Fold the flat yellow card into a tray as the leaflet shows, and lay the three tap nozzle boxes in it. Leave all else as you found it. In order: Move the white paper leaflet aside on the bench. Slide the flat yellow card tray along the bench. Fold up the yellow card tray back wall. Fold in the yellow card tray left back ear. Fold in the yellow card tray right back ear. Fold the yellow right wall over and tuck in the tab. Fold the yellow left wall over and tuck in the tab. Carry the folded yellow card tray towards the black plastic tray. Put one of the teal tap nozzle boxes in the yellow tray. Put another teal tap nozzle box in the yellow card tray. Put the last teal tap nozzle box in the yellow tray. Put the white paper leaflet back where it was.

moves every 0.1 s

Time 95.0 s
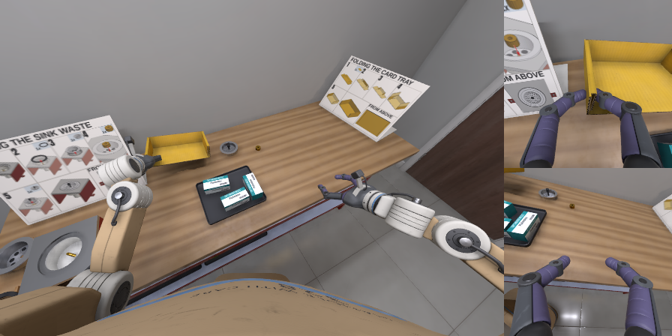C551 R564623334469557576588486546055t500464646i500535647e622584236 L399622359472564572594503534004t500513645i500492644e420606254 E500552

hold
hold
hold
L501514502
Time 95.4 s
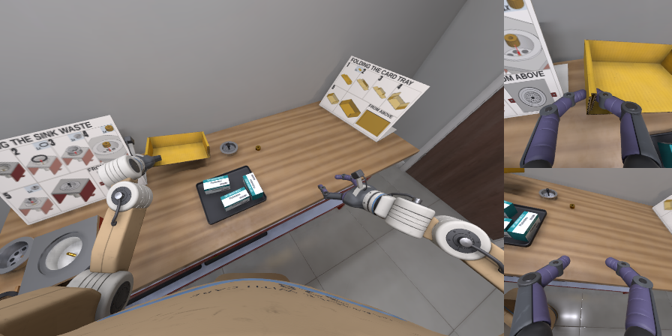C551 R564623334469557576588486546055t500464646i500535647e622584236 L399622359472564572594503534004t500513645i500492644e420606255 E500552

L504530504
L505539505500501500500t500489494i500513494
L505538505t500486493i500516492
L505539505t500484492i500520490
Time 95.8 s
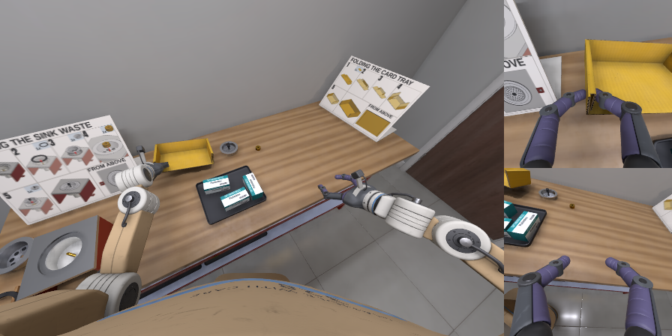C551 R564623334469557576588486546055t500464646i500535647e622584236 L401637362472564572594503533004t500512645i500492644e425607253 E500552

L504537505t500482490i500523487
L504534504500501499500t500480489i500526485
L502528502t500478487i500529482e498499505
L500523500t500479488
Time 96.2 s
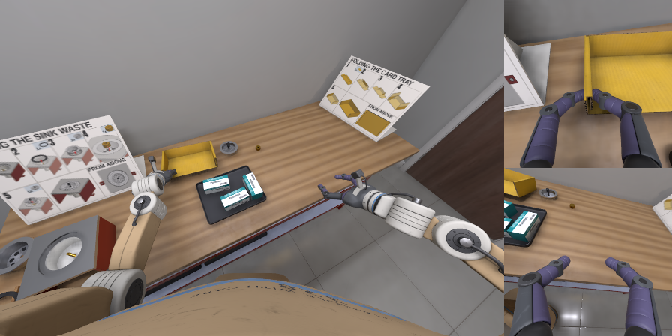C551 R564623334469557576588486546055t500464646i500535647e622584236 L403651364473564572594503533003t500511644i500492644e427606255 E500552

L499518499
L499511498t500481490i500526484
Lt500487494i500519491
Lt500491496i500514494
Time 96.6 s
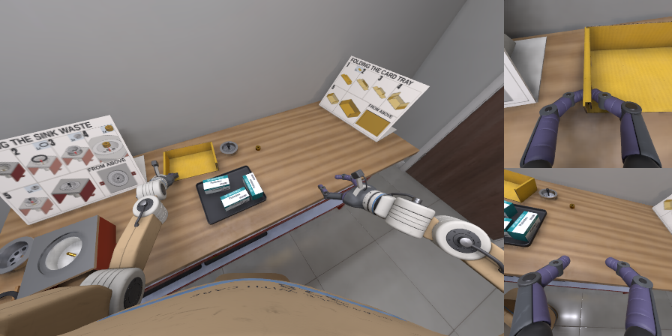C551 R564623334469557576588486546055t500464646i500535647e622584236 L402655364473563573594502533003t500511644i500491644e426606255 E500552

Lt500489495i500517492
L499499499500500500500t500486493i500521489
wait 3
Lt500488495i500518491
Lt500495498i500508497
Lt500501500i500499500
Lt500503500i500497500
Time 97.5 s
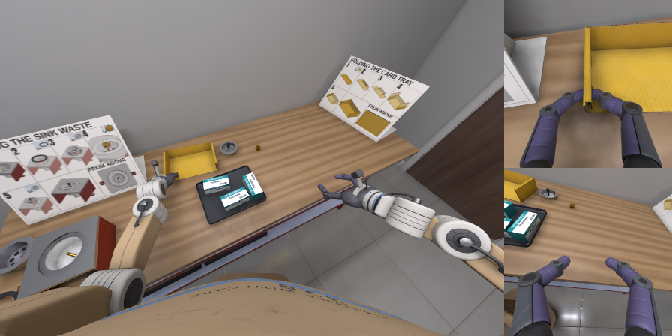C551 R564623334469557576588486546055t500464646i500535647e622584236 L402655364473563573594502533007t500513645i500490645e427606255 E500552

Lt500504500i500496500
Lt500515501i500483501
Lt500523501i500476501
Lt500517501i500480501
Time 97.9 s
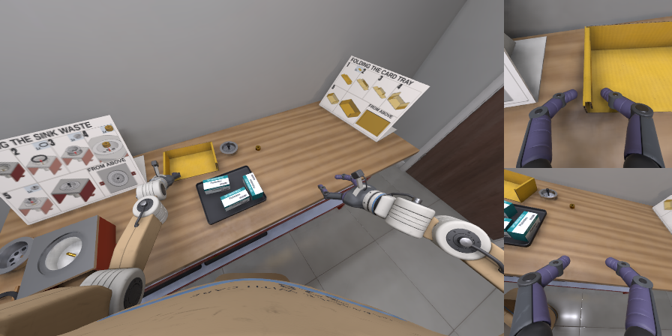C551 R564623334469557576588486546055t500464646i500535647e622584236 L402655364473563573594502533044t500532646i500472646e427606255 E500552

hold
hold
L499498500
L499485499499500500500
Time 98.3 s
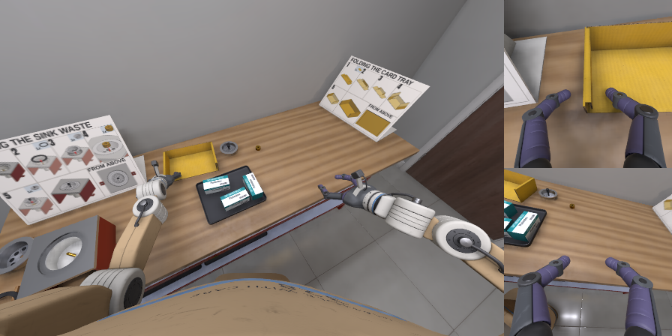C551 R564623334469557576588486546055t500464646i500535647e622584236 L402655364473564572594503533054t500536646i500465646e427606255 E500552

L499470498499501500500
L506464494499506500500
L515467489499512500500
L527477482500520500500
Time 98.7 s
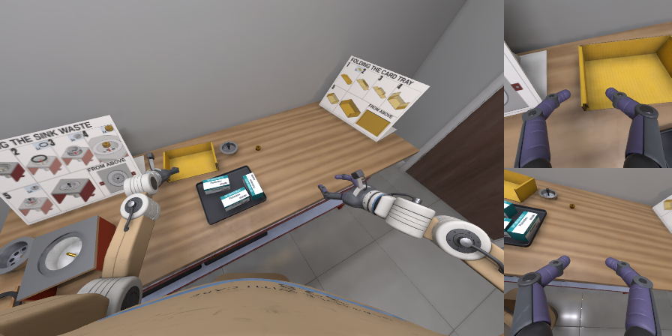C551 R564623334469557576588486546055t500464646i500535647e622584236 L407642361481565574598503522055t500536646i500465646e426607251 E500552

L536487476500526499500
L542493472500530499500e501504475
L543495471500531498500e498502485
L544496471500532498500e493500494
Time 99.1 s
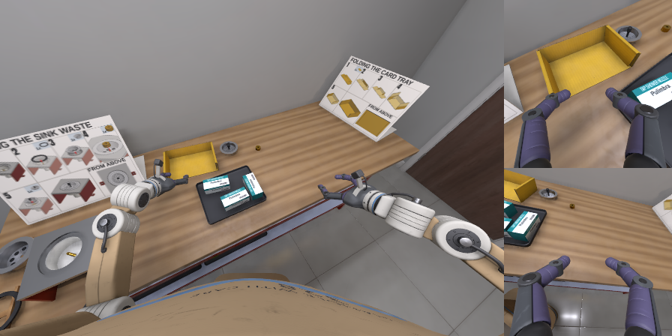C551 R564623335469557576588486546055t500464646i500535647e622584236 L424639351512564576598503482055t500536646i500465646e426609242 E500552

L544497471500532498500e488499503
L545496471499532498500
L545496472499532498500e475497514
L544496473499532497500e463494515
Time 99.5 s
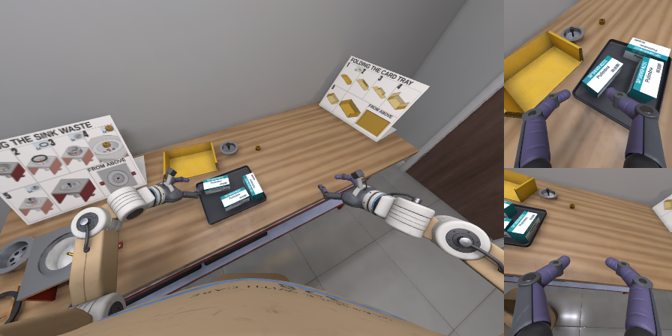C551 R564623335469557576588486546055t500464646i500535647e622584236 L444637339543564564582502443055t500536646i500465646e421609243 E500552

L545496472499533497500e455491518
L543495471498532497500e457487522
L543495472498531498500e464485526
L529497480499522498500e477488521
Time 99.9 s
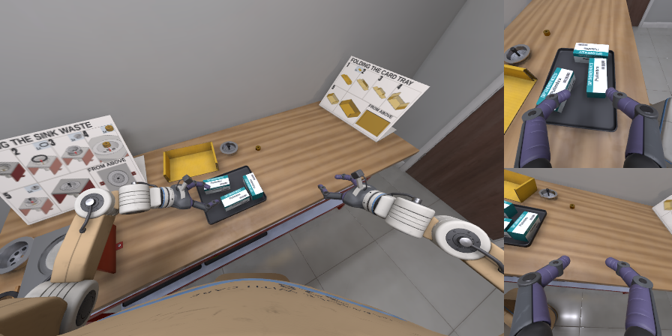C551 R564623335469557576588486546055t500464646i500535647e622584236 L462636328566564540551500414055t500536646i500465646e406605250 E500552

L513499490499511499500
hold
L500498498
hold
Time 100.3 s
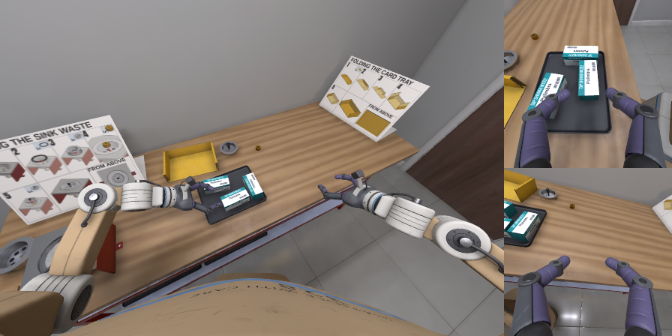C551 R564623334469557576588486546055t500464646i500535647e622584236 L463635327568564536547499412055t500536646i500465646e403603252 E500552

L500500499
L505510501500501499500e499499500
L512523503501501499500e501501499
L513529504501501499500
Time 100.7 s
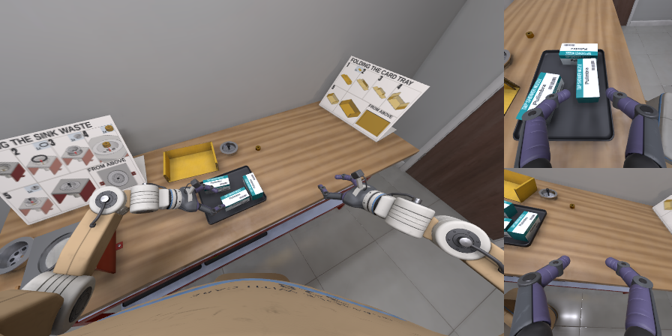C551 R564623334469557576588486546055t500464646i500535647e622584236 L467642328569563535546499411055t500536646i500465646e403603253 E500552

L511527504
L509523504
L508519503
L505512501
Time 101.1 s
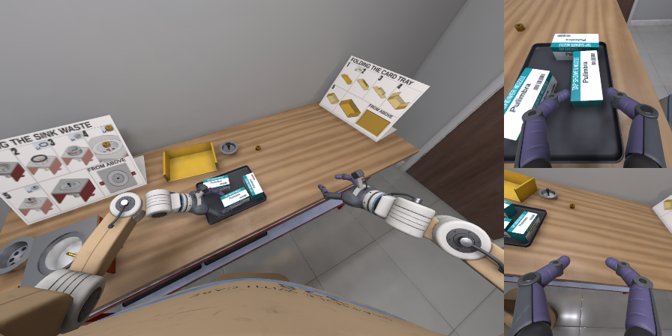C551 R564623334469557576588486546055t500464646i500535647e622584236 L470651330570563535545499411055t500536646i500465646e407604253 E500552

L501504500
L500500499
hold
hold
hold
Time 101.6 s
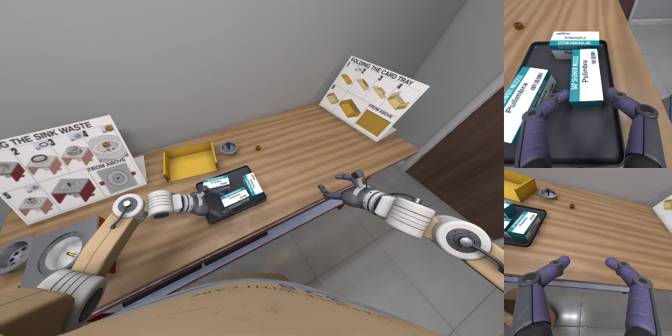C551 R564623334469557576588486546055t500464646i500535647e622584236 L471652330569563535546499411055t500536646i500465646e408604253 E500552

L499498499
L498498499
hold
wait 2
L499499499501500500500t500491500i500509500
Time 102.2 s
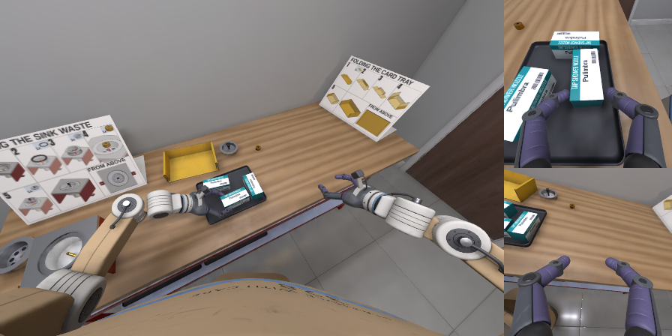C551 R564623334469557576588486546055t500464646i500535647e622584236 L470652330569563535546499411054t500536646i500465646e407604253 E500552

L499499500501499500500t500488500i500511500
Lt500488500i500512500
Lt500496499i500506499
Lt500487495i500522493
Lt500477491i500535486
L499493499t500474490i500538484
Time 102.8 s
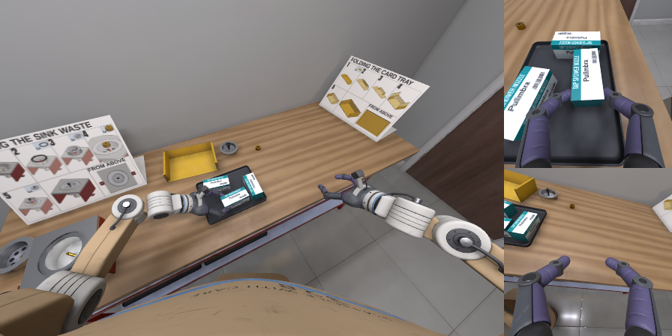C551 R564623334469557576588486546055t500464646i500535647e622584236 L470652330569563536546500411041t500528646i500470646e407604253 E500552

L499485499t500473490i500539484
L499472499
L498462499500499500500
L492460504500494500500
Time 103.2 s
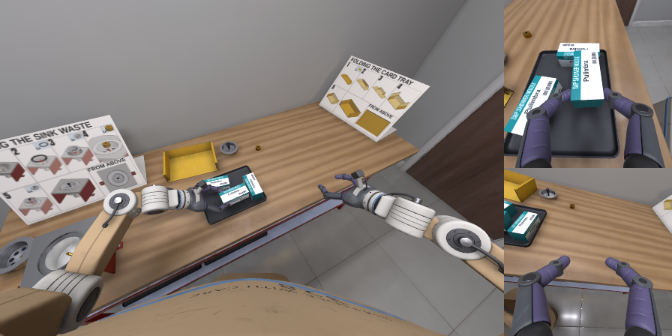C551 R564623334469557576588486546055t500464646i500535647e622584236 L470642330569563537547500412040t500528646i500471646e406604253 E500552

L484466510500488500500
L477479515500482499500
L471491519500477499500
L468497521500474500500
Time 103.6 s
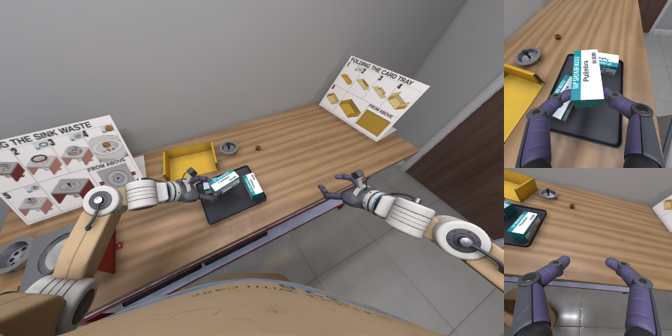C551 R564623334469557576588486546055t500464646i500535647e622584236 L461633337558563552567500426040t500528646i500471646e405604250 E500552

L469498521501474500500
L469498521501474500500
L469498520501474500500
L469499520500474500500
